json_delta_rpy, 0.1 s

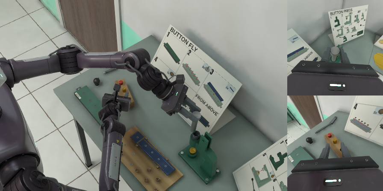R 543 176 84, 55 66 -51, 77 -64 -1, 36. L 667 -170 299, 53 -62 -57, -76 -65 0, 31. Base. Camera 165 -725 1388, 28 52 -80, 88 -47 0

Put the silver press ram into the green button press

{"left": {"position": {"x": 1.3, "y": -1.2, "z": -0.8}, "grip": 0.00}}
